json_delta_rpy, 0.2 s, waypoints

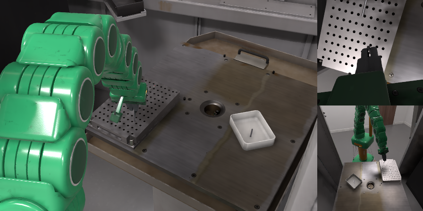R 432 565 110, 25 37 -90, 83 -56 0, 3. Camera 144 -236 882, 31 67 -67, 90 -43 -2

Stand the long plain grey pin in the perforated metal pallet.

{"arm": {"position": {"x": 3.3, "y": -2.0, "z": -4.1}, "grip": 0.00}}
